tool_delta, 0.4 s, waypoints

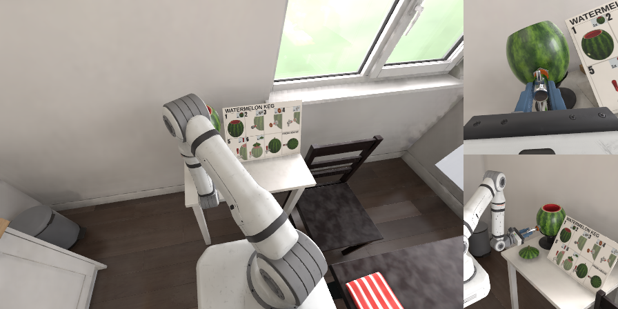R -127 671 562, -17 0 99, 95 26 17, 25. Base. Head -10 50. Camera 837, 0 77 64, 100 0 0

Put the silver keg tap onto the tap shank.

R500500502500500499475 B499500500
